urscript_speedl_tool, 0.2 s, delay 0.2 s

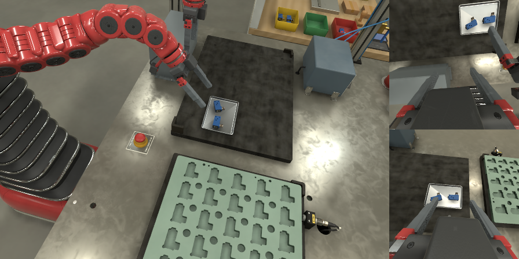R 72 569 581, 63 76 -16, -24 0 -97, 80. L 22 511 756, 0 100 0, -24 0 -97, 80. Camera 700, 6 79 61, 100 -7 0

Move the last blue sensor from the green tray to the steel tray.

halt
